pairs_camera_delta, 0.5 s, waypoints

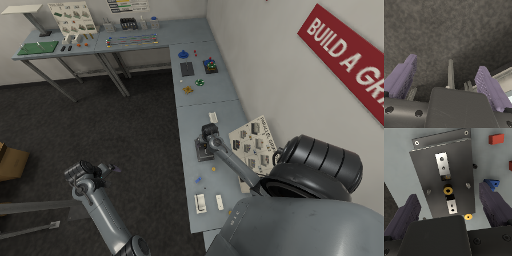R 90 107 852, 0 45 89, 99 -14 7, 94. L -440 266 688, 0 45 89, 64 -69 35, 94. Base. Camera 1791, 0 -45 -89

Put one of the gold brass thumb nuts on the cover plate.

R: position x=+0 y=+0 z=+0 rotation rx=-0.2 ry=-0.3 rz=-0.7 | L: position x=+0 y=+0 z=+0 | base forward=+3 left=+11 turn_left=-1.2
